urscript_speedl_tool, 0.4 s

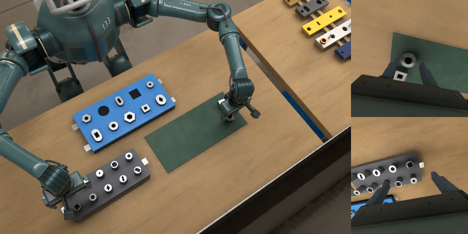R -258 1121 222, 0 100 0, -84 0 -54, 110. L 288 1208 560, 0 100 1, -84 0 -55, 55. Base. Camera 1253, 6 91 41, 100 -6 0

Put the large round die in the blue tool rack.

speedl(in_tool([0.000, 0.000, 0.000, 0.00, 0.00, 0.00]), a=5) # right
rq_move(0) # right
speedl(in_tool([0.000, 0.000, 0.021, 0.00, 0.00, 0.00]), a=5) # left
rq_move(128) # left
set_base([0.000, 0.000, 0.000])
